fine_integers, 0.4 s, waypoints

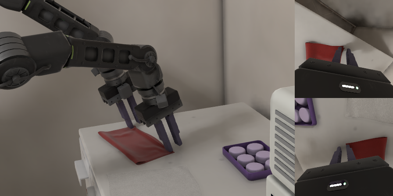R 739 4 870, 29 8 -95, -92 -24 -30, 20. L 680 204 869, 30 7 -95, 92 24 30, 20. Camera 400 -1142 1413, 22 92 -33, 96 -26 -7
73851,417,86960,-22773,17656,-2696,1992,67981,20408,86947,17892,23179,3589,1966

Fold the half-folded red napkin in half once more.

70977,533,91399,-20247,19699,-2332,2799,67792,20624,89440,15282,25381,3068,2773
